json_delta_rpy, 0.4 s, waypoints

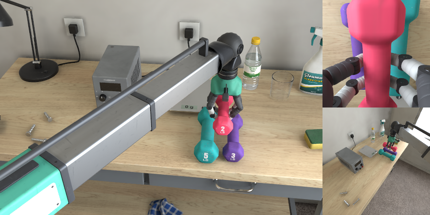R 854 -502 121, 0 0 -100, 0 100 0, 19, tips 19 -16 145, 18 19 145, -18 18 145, -18 -16 145. Camera -123 -462 895, 78 13 -61, 14 -99 -3

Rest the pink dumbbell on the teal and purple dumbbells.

{"arm": {"position": {"x": 0.0, "y": 0.3, "z": -6.0}, "grip": 0.03, "thumb": {"thumb_x": -0.1, "thumb_y": 28.1, "thumb_z": -15.1}, "index": {"index_x": 0.0, "index_y": -44.8, "index_z": -30.0}, "middle": {"middle_x": 0.0, "middle_y": -43.7, "middle_z": -27.9}, "ring": {"ring_x": 0.0, "ring_y": 40.1, "ring_z": -24.1}}}
